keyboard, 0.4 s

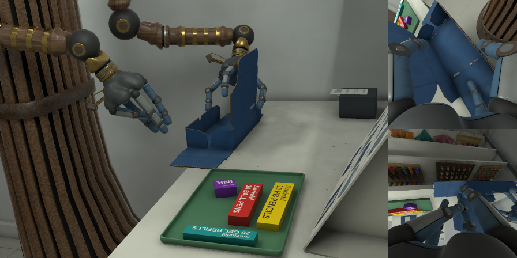R -142 355 1173, 54 84 7, 70 -49 52, 0, tips 0 28 161, 32 5 189, -1 36 190, -32 4 190. L 93 383 1411, -22 70 -68, -93 6 37, 151, tips 0 86 179, 85 0 179, 0 -85 178, -78 -1 177. Base. Camera 1254, -3 30 95, 100 9 0

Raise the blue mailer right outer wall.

R> a7 f1 s2 e2 L> x4 middle 0 0 1 ring 0 -1 0
